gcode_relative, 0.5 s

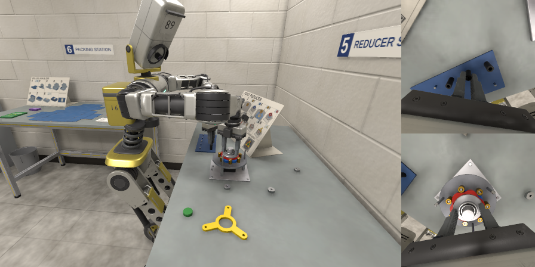R 402 -108 100, 0 0 -100, 81 -58 0, 49. L 333 134 35, 0 0 -100, -70 -71 0, 13. Base. Camera 275 -854 485, 0 93 -38, 100 0 1

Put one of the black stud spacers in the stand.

T1 G91 G1 X-21.8 Y-57.9 Z47.8 A-0.1 B-0.1 C-10.2 S48.7
T2 G91 G1 X11.6 Y-49.6 Z62.8 A-0.5 B-0.1 C-1.8 S5.8
